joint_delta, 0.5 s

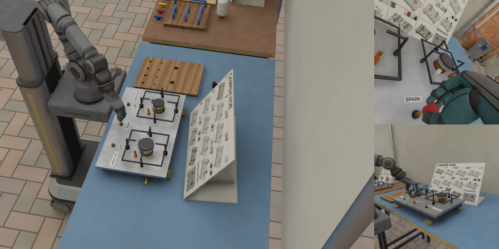R joints 26 -31 -19 140 -17 33 11, 273 -224 94, 0 0 -100, 70 -71 0, 11, tips 13 27 104, 20 49 105, 5 51 105. Torso joints 461. Base. Camera 669 -1190 1229, -9 65 -76, 99 17 3

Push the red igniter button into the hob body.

R502503502504498494503489t500510497i499496499m500492497
